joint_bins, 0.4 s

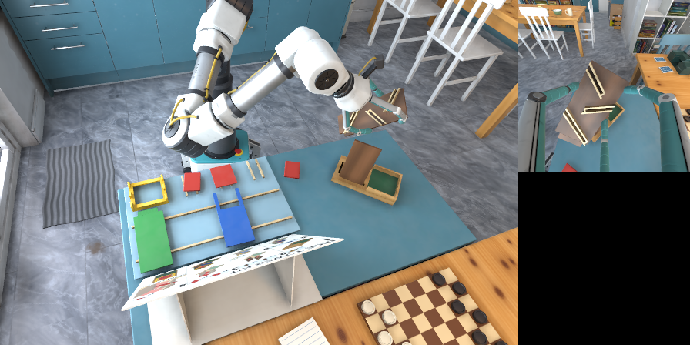R joints -30 52 73 134 91 -81 113, 431 -522 1057, 76 22 -61, -3 -93 -38, 92, tips 0 -60 203, 40 27 200, -41 26 200. Torso joints 295. Base. Camera 30 -1106 1572, 10 61 -78, 99 -7 7

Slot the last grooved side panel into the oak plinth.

153 140 101 100 171 143 41 112 128 128 128 128 128 128 128 128 128 128 128 128 128
